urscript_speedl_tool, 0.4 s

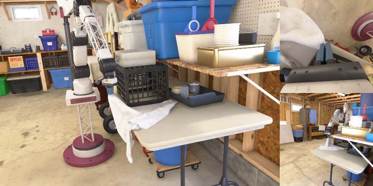R -224 390 1455, 0 100 1, -84 0 54, 3. Camera 1270, -2 27 96, 100 6 0

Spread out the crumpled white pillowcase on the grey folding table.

speedl(in_tool([0.039, 0.063, 0.173, 0.00, 0.00, 0.00]), a=5)
rq_move(239)
